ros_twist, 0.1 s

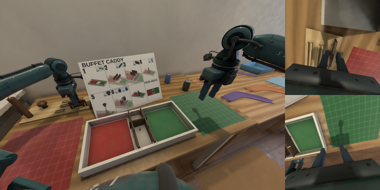R 476 -187 173, 0 0 -100, 50 -87 0, 45. L 441 468 57, 0 0 -100, -86 -52 0, 24. Base. Camera 114 17 418, 78 16 -61, 20 -98 0

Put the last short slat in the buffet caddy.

right_twist: {linear: {x: 0.000, y: 0.000, z: 0.000}, angular: {x: 0.00, y: 0.00, z: 0.00}}
right_gripper: {position: 0.045}
left_twist: {linear: {x: 0.001, y: -0.006, z: -0.052}, angular: {x: 0.00, y: 0.00, z: 0.00}}
left_gripper: {position: 0.024}
cmd_vel: {linear: {x: 0.000, y: 0.000}, angular: {z: 0.00}}
